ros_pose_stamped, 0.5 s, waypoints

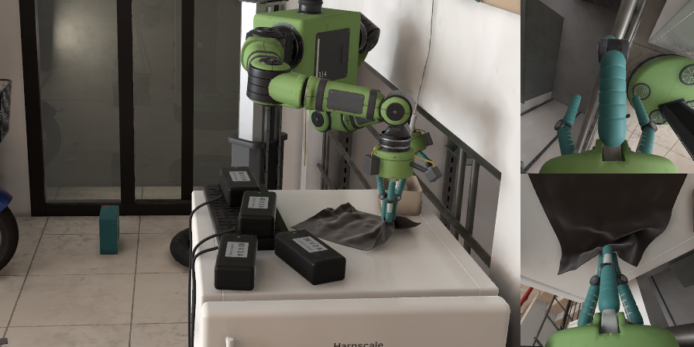R 535 -366 901, 0 -1 -100, -54 84 0, 4. L 317 213 777, 48 0 -88, 0 -100 0, 102. Camera 1345 -1821 1513, -59 75 -31, 78 63 3
right_pose: {position: {x: 0.5354, y: -0.3662, z: 0.9012}, orientation: {x: 0.283, y: -0.959, z: 0.002, w: 0.000}}
right_gripper: {position: 0.0041}
left_pose: {position: {x: 0.3167, y: 0.2134, z: 0.7766}, orientation: {x: 0.969, y: 0.000, z: 0.247, w: 0.000}}
left_gripper: {position: 0.1020}

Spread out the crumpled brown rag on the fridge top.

right_pose: {position: {x: 0.5259, y: -0.3660, z: 0.9053}, orientation: {x: 0.283, y: -0.959, z: 0.000, w: 0.003}}
right_gripper: {position: 0.0010}
left_pose: {position: {x: 0.3166, y: 0.2131, z: 0.7766}, orientation: {x: 0.969, y: 0.000, z: 0.247, w: 0.000}}
